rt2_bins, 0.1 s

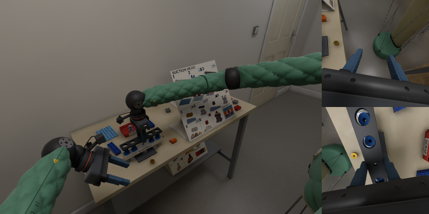R 751 207 111, 0 0 -100, 100 -8 0, 39. L 559 389 189, -37 -67 -64, -87 49 0, 60. Base. Camera 183 506 660, 68 -52 -52, -63 -77 -6

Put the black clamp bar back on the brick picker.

0 128 128 126 128 128 128 255 128 128 128 128 128 128 115 128 128 128
